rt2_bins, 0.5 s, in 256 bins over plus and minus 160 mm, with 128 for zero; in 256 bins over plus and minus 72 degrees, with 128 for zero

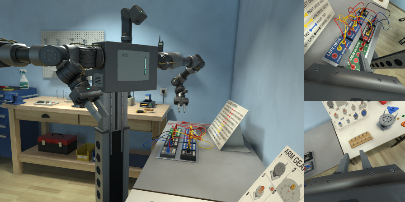R 467 -361 331, 65 30 -70, 42 -91 0, 32. L 54 501 176, 58 -47 -67, -57 -82 8, 29. Base. Camera 1151 -692 513, -76 62 -16, 63 78 3

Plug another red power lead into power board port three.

0 128 128 128 128 128 128 180 130 245 112 140 137 206 187 128 128 128
